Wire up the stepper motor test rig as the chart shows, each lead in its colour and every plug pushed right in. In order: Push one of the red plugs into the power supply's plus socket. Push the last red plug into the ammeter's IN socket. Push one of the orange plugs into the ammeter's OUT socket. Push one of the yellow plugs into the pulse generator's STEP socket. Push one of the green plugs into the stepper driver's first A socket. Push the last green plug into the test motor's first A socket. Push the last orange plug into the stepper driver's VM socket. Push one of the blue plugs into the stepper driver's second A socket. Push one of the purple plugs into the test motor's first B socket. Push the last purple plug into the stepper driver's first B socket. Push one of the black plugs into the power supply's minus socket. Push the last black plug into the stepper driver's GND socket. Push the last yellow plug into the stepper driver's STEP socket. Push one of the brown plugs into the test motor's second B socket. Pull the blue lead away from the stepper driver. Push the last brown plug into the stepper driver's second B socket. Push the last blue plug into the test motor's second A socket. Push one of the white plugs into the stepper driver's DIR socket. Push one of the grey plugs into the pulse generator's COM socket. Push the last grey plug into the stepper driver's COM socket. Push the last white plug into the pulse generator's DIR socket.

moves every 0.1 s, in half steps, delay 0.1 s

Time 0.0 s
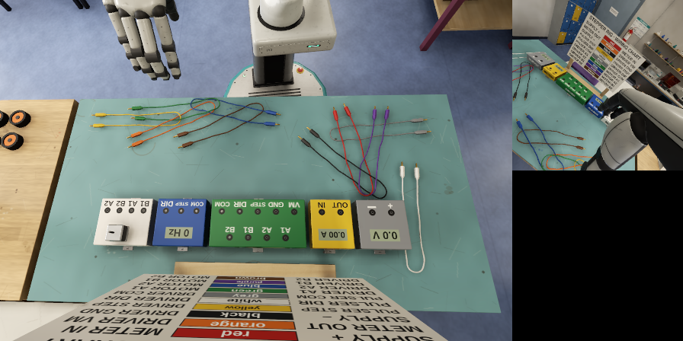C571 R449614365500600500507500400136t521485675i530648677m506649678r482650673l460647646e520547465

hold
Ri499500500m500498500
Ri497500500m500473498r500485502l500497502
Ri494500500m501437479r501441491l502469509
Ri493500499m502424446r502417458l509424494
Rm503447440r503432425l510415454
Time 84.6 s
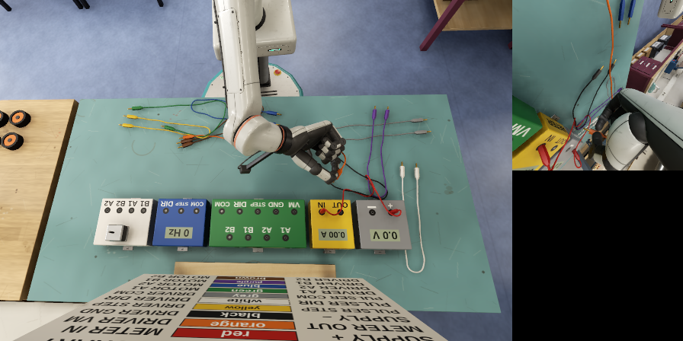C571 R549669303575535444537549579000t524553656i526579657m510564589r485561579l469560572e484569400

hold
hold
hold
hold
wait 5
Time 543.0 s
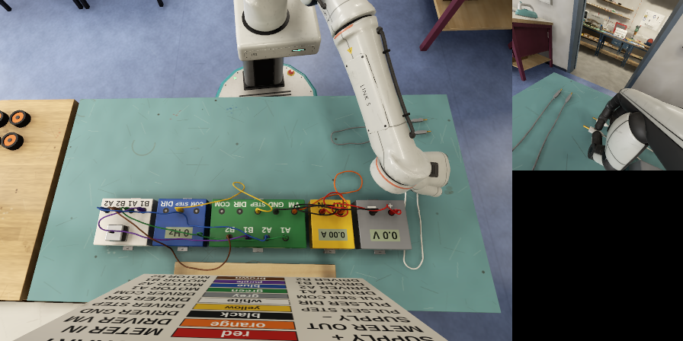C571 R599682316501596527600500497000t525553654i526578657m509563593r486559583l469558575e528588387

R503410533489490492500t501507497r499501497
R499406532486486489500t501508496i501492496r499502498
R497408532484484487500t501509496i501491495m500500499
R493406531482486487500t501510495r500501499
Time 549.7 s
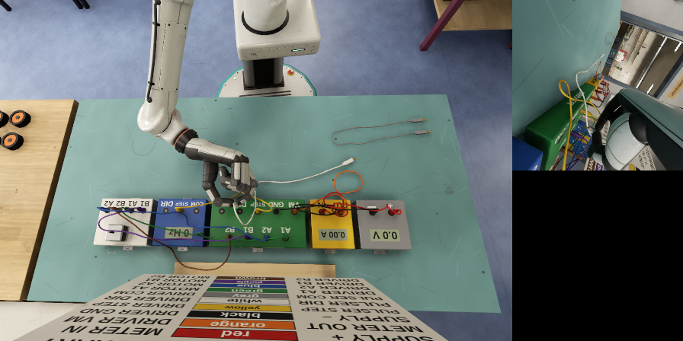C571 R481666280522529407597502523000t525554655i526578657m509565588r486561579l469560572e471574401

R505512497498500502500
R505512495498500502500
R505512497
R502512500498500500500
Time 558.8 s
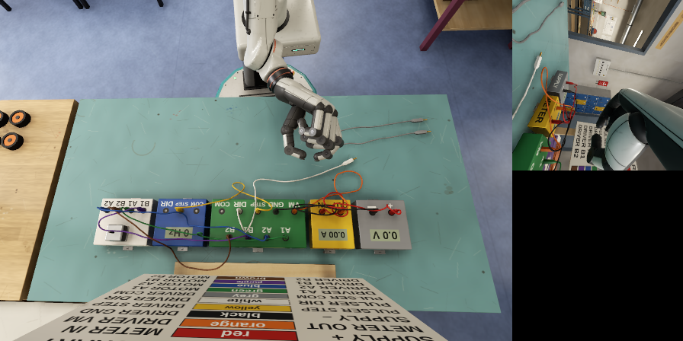C571 R529648305489536407591466476005t524547654i525586656m509562606r486557594l470555584e502550435

R562500517509512483500
R562500519509512481500
R560500518511512482500
R558498518513512482500
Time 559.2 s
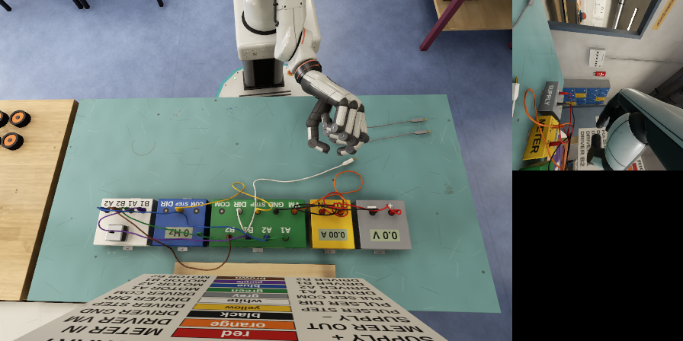C571 R543649309485545412582456463005t524547654i525586656m509562606r486557594l470555584e506549439

R556496518514512480500
R556496520514512480500
R556502520515510480500
R554504517516510478500
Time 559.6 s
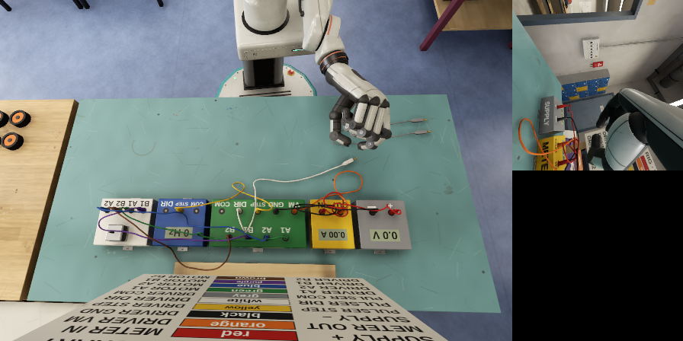C571 R555650313484557420571450450005t524547654i525586656m509562606r486557594l470555584e508549442

R550502517516512478500
R547500520518512479500
R545500522518510479500
R545502520518510479500
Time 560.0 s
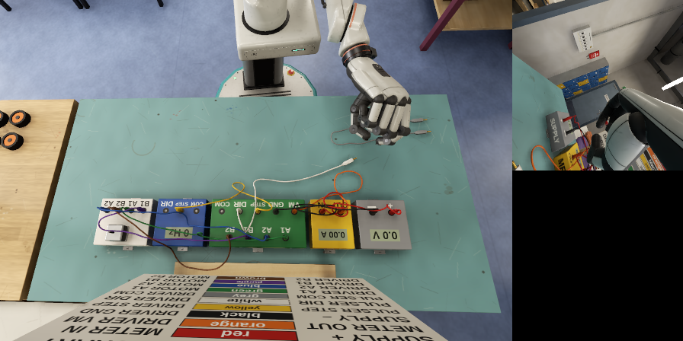C571 R567651318488570429556446437005t524547654i525586656m509562606r486557594l470555584e510549444

R546504518518510479500
R544506518517510481500
R542508517517510481500
R539512521518508479500
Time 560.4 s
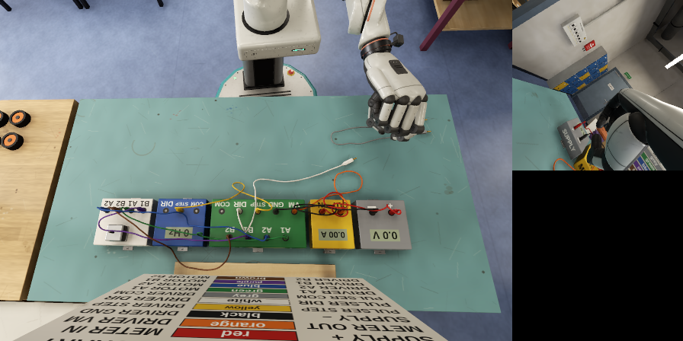C571 R577654322494580441542448426005t524547654i525586656m509562606r486557594l470555584e512549443

R537512520520508479500
R537510518520510479500
R538508517520510479500
R537510518519508481500
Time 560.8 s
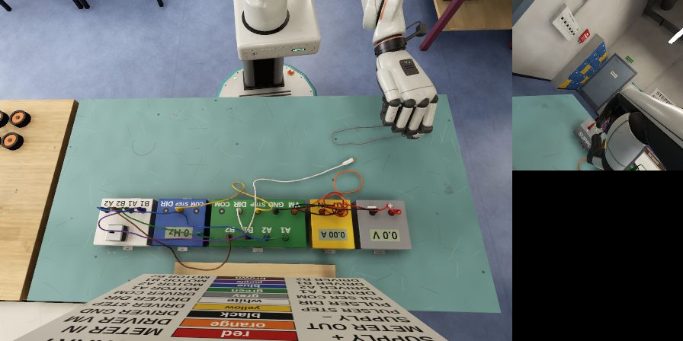C571 R587657327504588453528454416005t524547654i525586656m509562606r486557594l470555584e514549442

R535512520519508481500
R537516522520508479500
R537518522522508479500
R535518522521508481500
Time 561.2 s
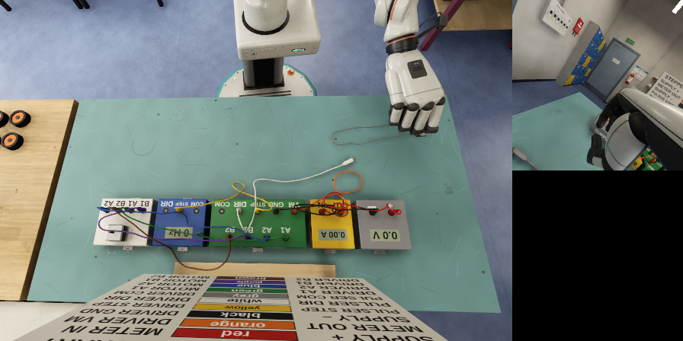C571 R596661332515593467516465408005t524547654i525586656m509562606r486557594l470555584e517550441

R536522524521508481500
R540526527521508481500
R542532529523508484500
R543538534523508484500
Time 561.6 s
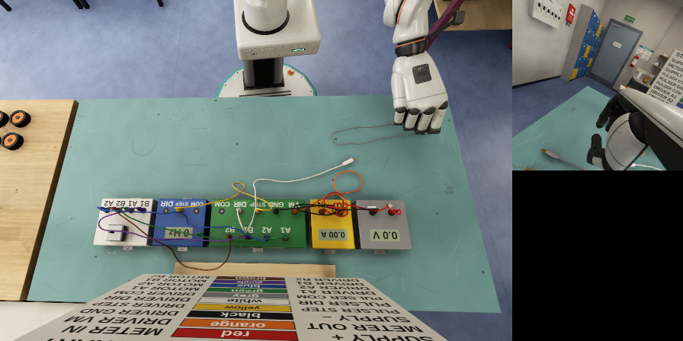C571 R606668339526595482506480402005t524547654i525586656m509562606r486557594l470555584e521552438

R545540536523506486500
R544546538522504488500
R541550535517500495500
R533554534510494504500
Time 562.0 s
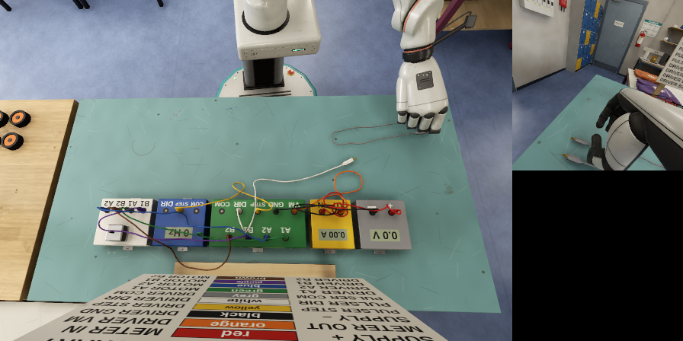C571 R617679347533594496501495400005t524547654i525586656m509562606r486557594l470555584e528555434

R524550528505492507500
R514546523505494505500
R508534515504496503500
R502524511502498502500
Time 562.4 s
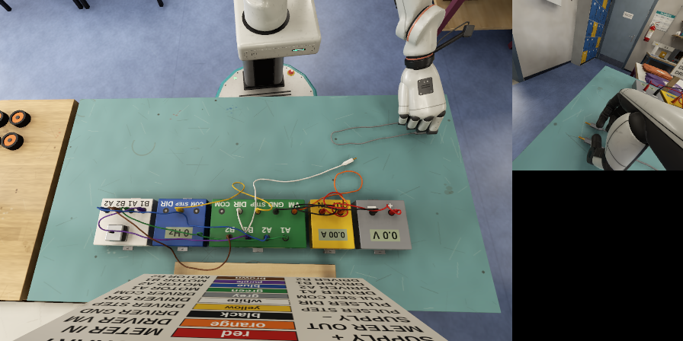C571 R621689353529596501506499400005t524547654i525586656m509562606r486557594l470555584e535558431

R499512506
hold
hold
hold
hold
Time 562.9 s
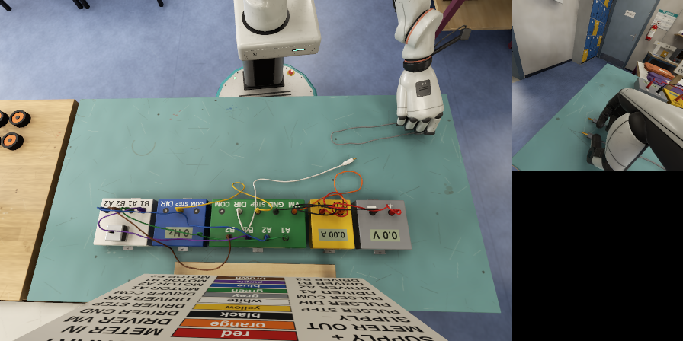C571 R621691353529596501506499400005t524547654i525586656m509562606r486557594l470555584e536559431

hold
R496498499
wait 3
R501500506
R502502511
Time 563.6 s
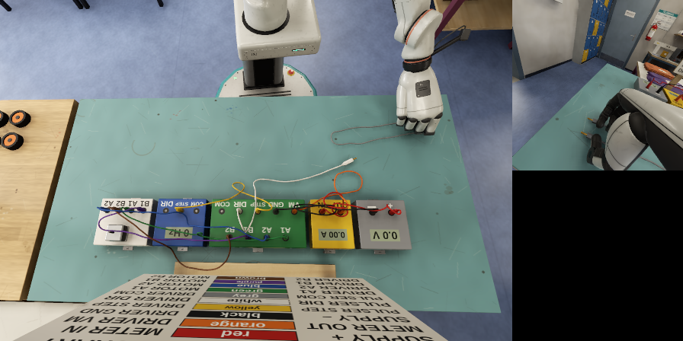C571 R621691354529596501506499400005t524547654i525586656m509562606r486557594l470555584e536559431

R502504511
R499504508
R497506506
R497508504
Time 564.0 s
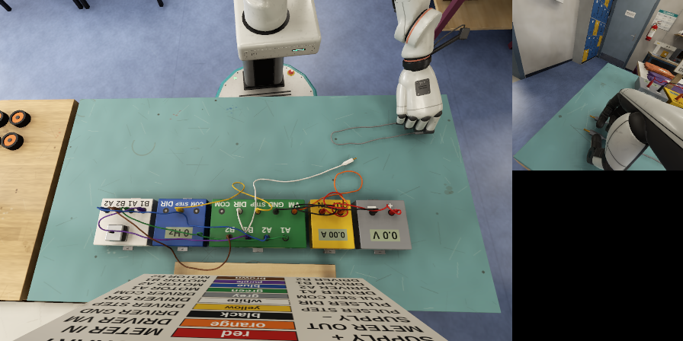C571 R621692355529596501506499400005t524547654i525586656m509562606r486557594l470555584e536559431

R497508504
R497504506
R496500510
R498498514
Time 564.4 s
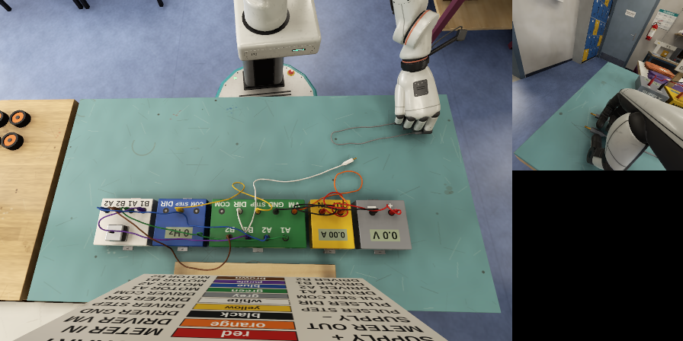C571 R621694356529596501506499400005t524547654i525586656m509562606r486557594l470555584e537559431

R499498516
R499500518
R497500516
R496500513
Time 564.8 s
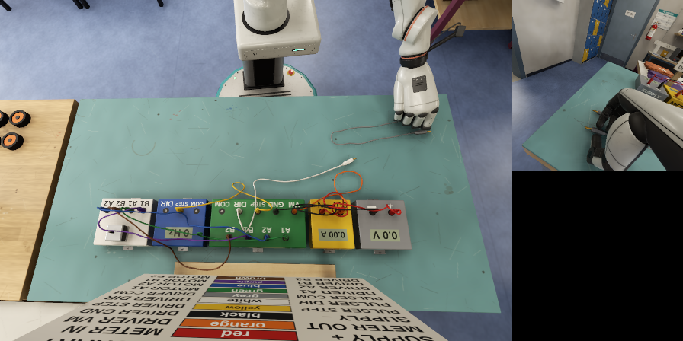C571 R621694360529596501506499400005t524547654i525586656m509562606r486557594l470555584e537558432

hold
hold
hold
R498500498502496500500
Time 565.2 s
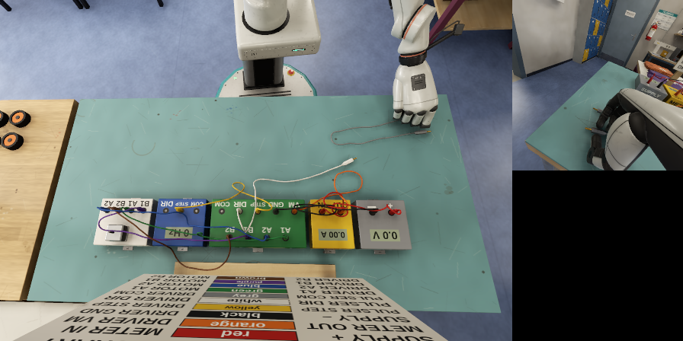C571 R621694361529596501506499400005t524547654i525586656m509562606r486557594l470555584e536558433

R497500495500492500500
R497500495500488500500
R496502497500486500500
R497500495500484500500
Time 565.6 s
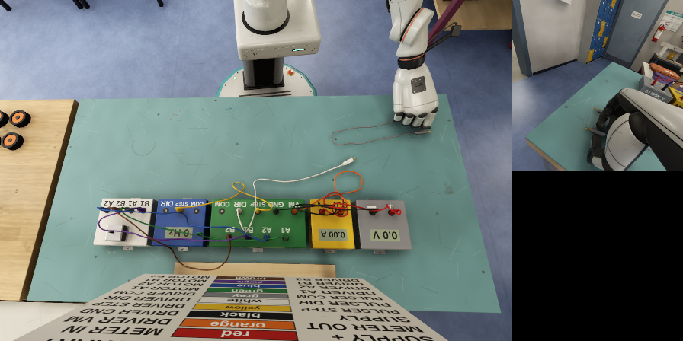C571 R621695360528596504515499401005t524547654i525586656m509562606r486557594l470555584e536558431

R494500497500484500500
R494500497500486498500
R494500499500492498500
R494498499500496500500
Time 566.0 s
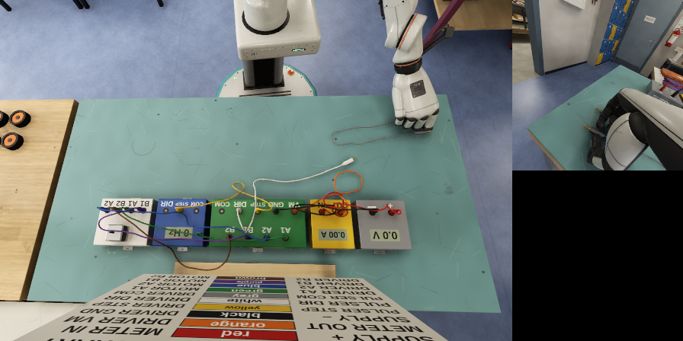C571 R620695359528596507525500403005t524547654i525586656m509562606r486557594l470555584e534558430

hold
hold
Rt500503500i500497500
Rt500505500i500495500
hold
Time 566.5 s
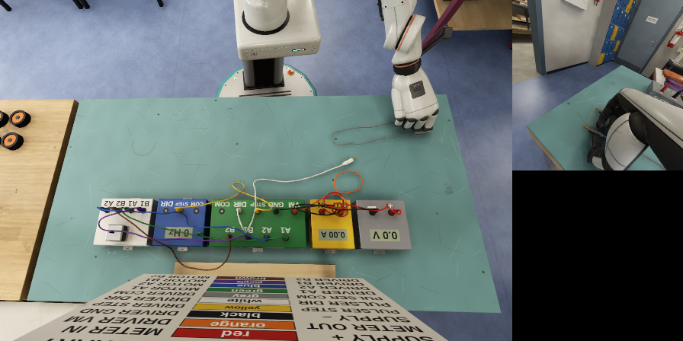C571 R620695359527596507525500403003t524549654i525584657m509562606r486557594l470555584e534558430

Rt500503500i500495500
Rt500502501i501495500
Rt500502501i500498500
Rt500500499i500499499
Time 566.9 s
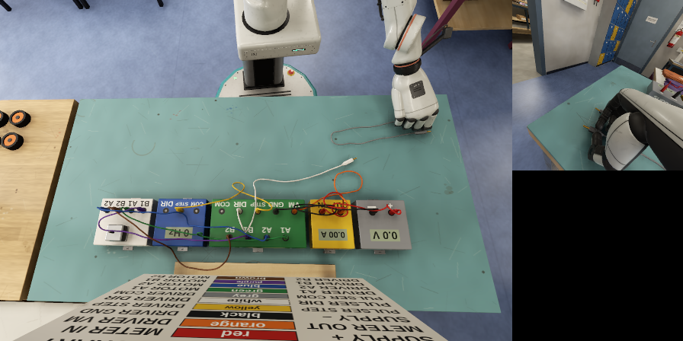C571 R620695359527596507525500403000t524552655i526580657m509562605r486557594l470555584e534558430

Rt501502498i501497498m500500496r500500497l500501497
Rm500499495r500500496l501500496
Rt501503499i501496498r500500496l501501496
Rt500503499i500497499m500500495r500500496l501501496
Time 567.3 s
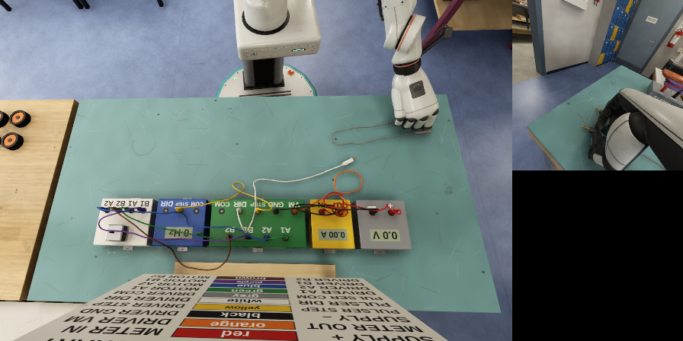C571 R620695359527596507525500403000t525553654i527578656m509561601r486557590l470556581e534558430

Rm500500495r500500496
Rm500500496r500501496l500500497
Rt500503499m500500496r500501496l500501497
Rm500501496l500501497
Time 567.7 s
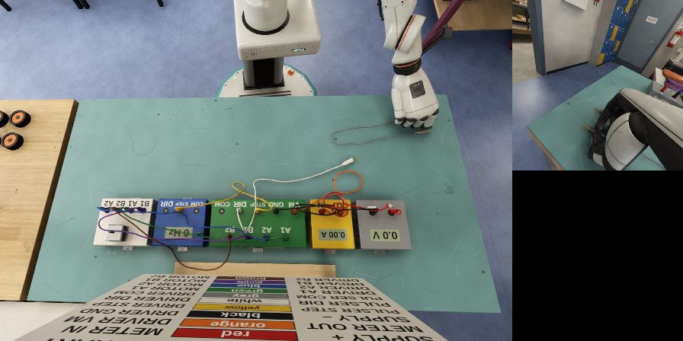C571 R620695359527596507525500403000t525553654i526578656m509561596r486558585l470557577e534558430

Rr500501497
Rm500502498r499502498
hold
hold
R498490502
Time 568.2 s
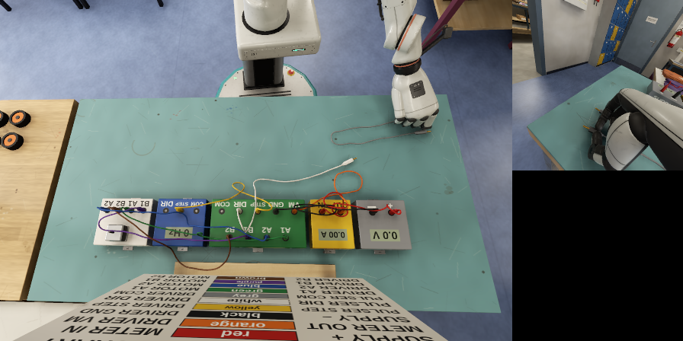C571 R620695359527596507525500403000t525553654i526578656m509563592r486559582l470558575e534558430

R498482502
R500478502
R502480502
R500482502
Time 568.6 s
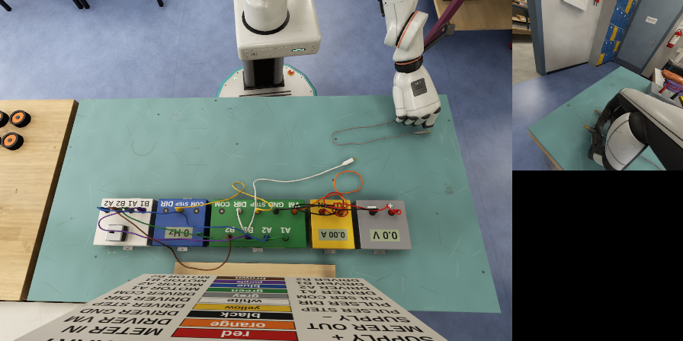C571 R620692359527596507525500403000t525553654i526578656m509563592r485559582l470558575e532557432

R498484502
R498488502
hold
hold
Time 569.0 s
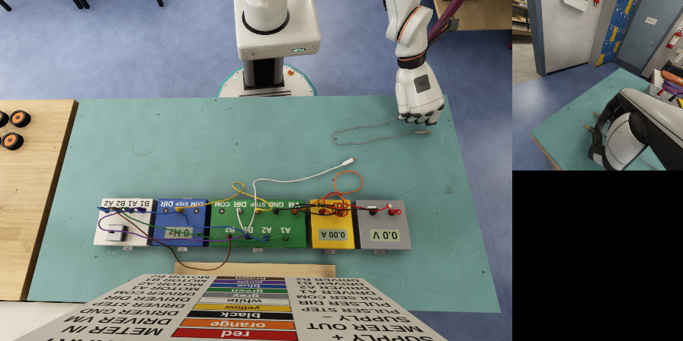C571 R620689359527596507525500403000t525553654i526578656m509563592r485559582l470558575e531556433

hold
R495486495498500500500t501506497i501495498
R489472490494500499500t501510495i501491496
R484460485490500498500t502511495i502490495m500500499r500501498l500501499
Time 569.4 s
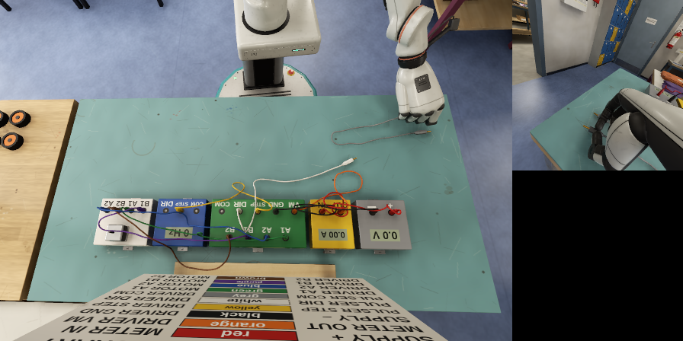C571 R619687358528596506525498403000t525553654i526578656m509563592r485559582l470558575e529555434

R481456481488500500500t501510496i501492496m500500498r500502498l500501498
R475448469486498502500t501506497i501495498r500502498
R466444462483498503500t501505497i501496498m500501498r500501498
R459448457481500505500
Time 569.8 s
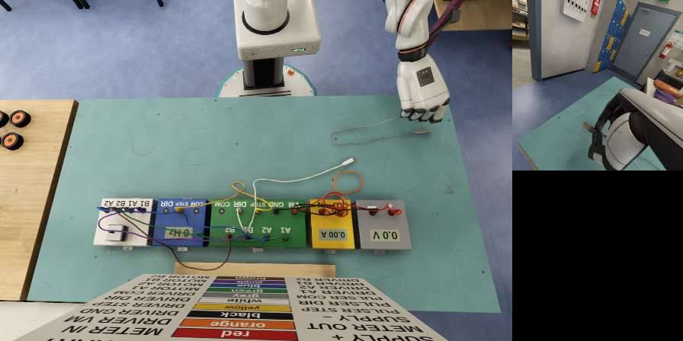C571 R615677352527596496526489404000t525554654i526578657m509564590r486561580l469559573e523552437

R455454456481500507500t501506497i501495498
R453460454482500509500t501508496i501494497
R453464452482502509500t501509496i501493497
R453468452482502509500t501510495i501492496
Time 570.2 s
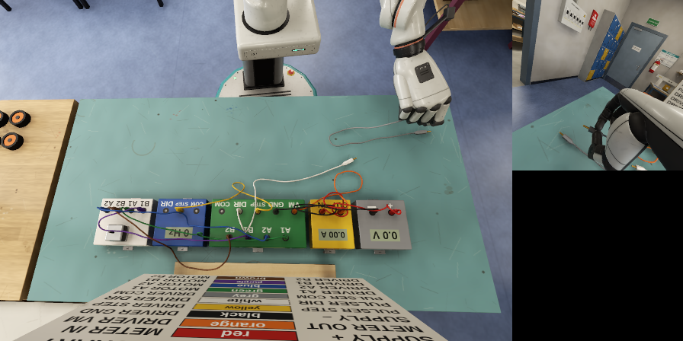C571 R605667341522596483527477407000t525554654i526578657m509564589r486561579l469559572e518551440

R455472452485504508500t501511495i502491495
R461478457489504506500t501511494i502490495
R468482464491504505500
R476488476493504503500
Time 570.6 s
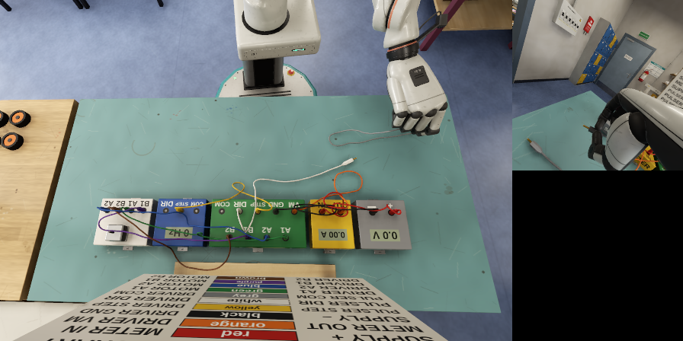C571 R595662330516595473527470409000t525554654i526578657m509564589r486561579l469559572e516550440

R481492483495504503500
R487494492t501508496i501493497
R494496499498502500500t501505497i501496498
R498498502
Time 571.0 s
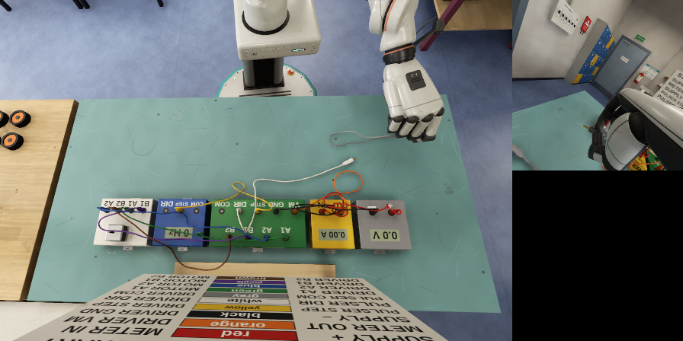C571 R592661327514594470525468409000t525554654i526578657m509564589r486561579l469559572e515550439

hold
hold
hold
B497497500
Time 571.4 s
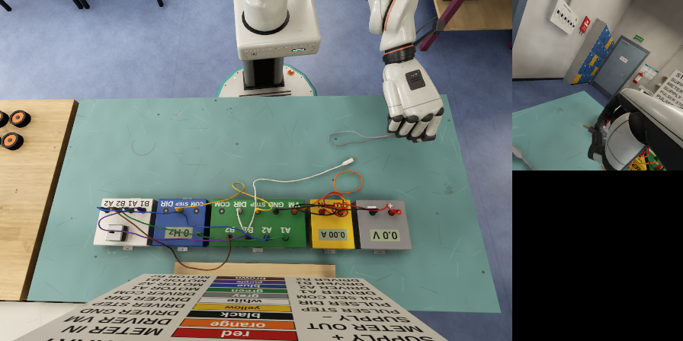C571 R592661327514594470525467409000t525554654i527578657m509564589r486561579l469559572e516550439

B488490500
B475480500
B465472501
B461468501
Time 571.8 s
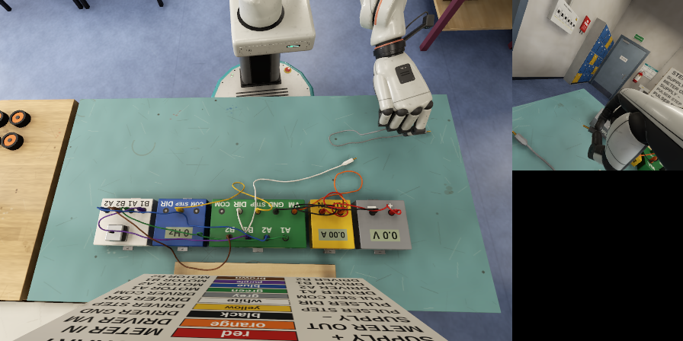C571 R584661336514594470525467409000t525554654i527578657m509564589r486561579l469559572e507550449

B462468500
B467473500
B476480501
B488491500
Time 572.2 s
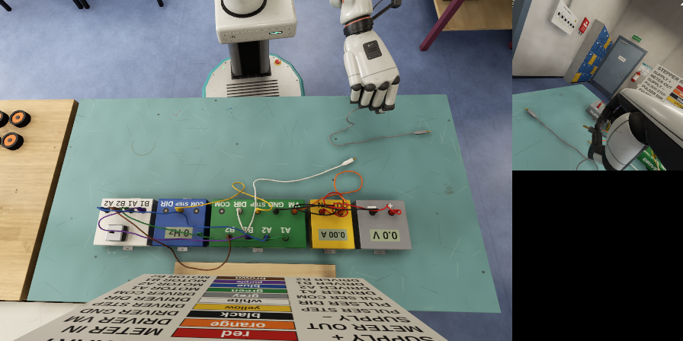C571 R571660350514594470525467409000t525554654i527578657m509564589r486561579l469559572e494550462

hold
hold
hold
hold
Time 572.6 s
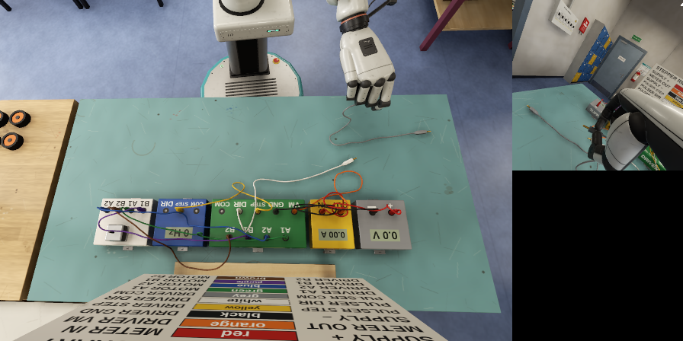C571 R570661350514594470525467409000t525554654i527578657m509564589r486561579l469559572e494550463

R482494497498500502500
R467490492495500505500
R451484492493502507500
R439482492490502511500
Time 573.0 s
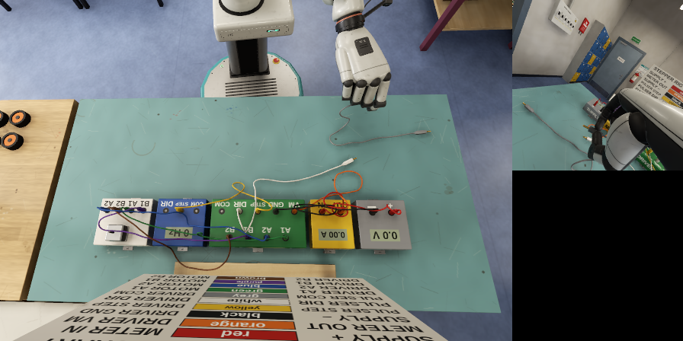C571 R564659348511594467526465410000t525554654i527578657m509564589r486561579l469559572e491550464

R426482492487500514500
R418482490487498518500
R412484491486498522500
R410486493484498524500
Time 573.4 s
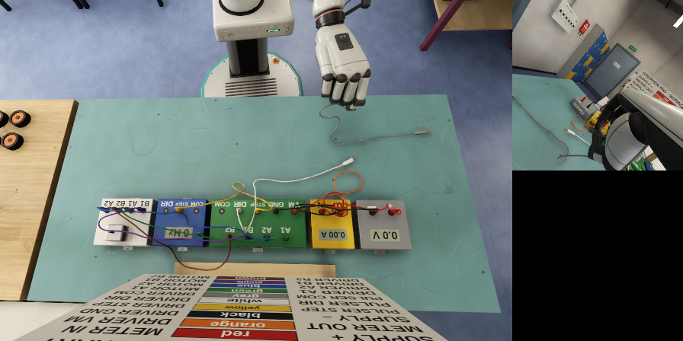C571 R546655346499590457532460414000t525554654i527578657m509564589r486561579l469559572e485548470

R416488492484496526500t501507497
R422490491485496526500t501508496i501494497
R424492491485496526500t501509496i501493497
R426494494486496524500t501510495i501492496
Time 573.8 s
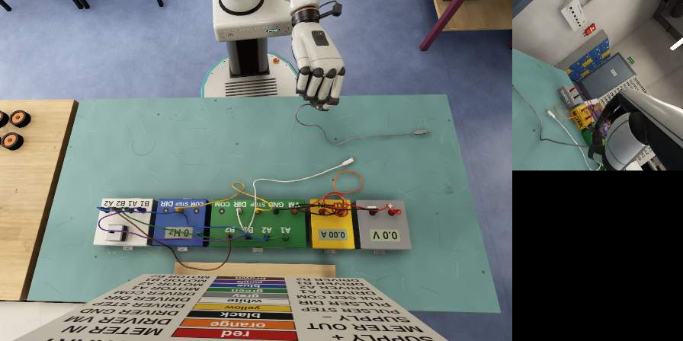C571 R528652343485583447543457421000t525554654i527578657m509564589r486561579l469559572e481547475

R426492494487496526500t501511494i501491495
R426490494487496526500i502490495
R426488492487496526500i502490495
R428492492489498527500
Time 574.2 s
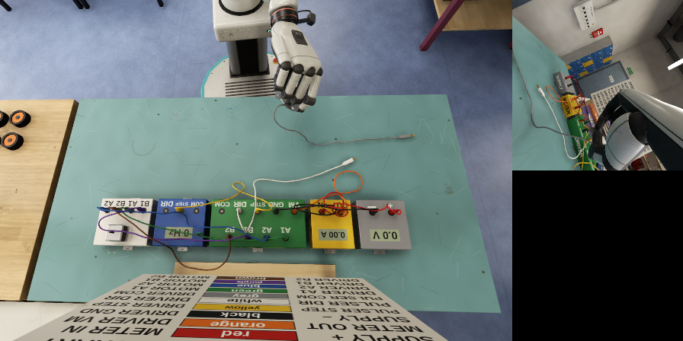C571 R511650341472573438554459427000t525554654i527578657m509564589r486561579l469559572e479547479

R427496488489498527500
R425498485489496527500
R420498482491496527500
R418498482491496527500
